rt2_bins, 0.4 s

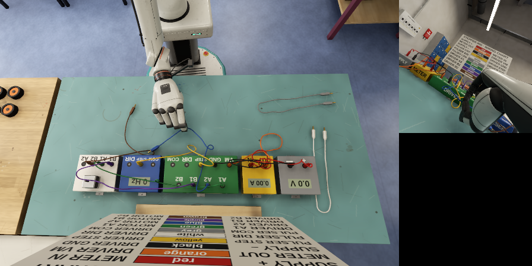R 670 31 51, 66 18 -73, 73 7 68, 0, tips 24 58 155, 26 75 157, 10 64 89, -14 61 80, -31 60 72. Base. Camera 933 100 774, -32 -2 -95, 8 100 -5

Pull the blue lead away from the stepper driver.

0 105 146 128 131 154 147 254 128 128 128 128 128 128 128 128 128 128 128 128 128 128 128 128 128 128
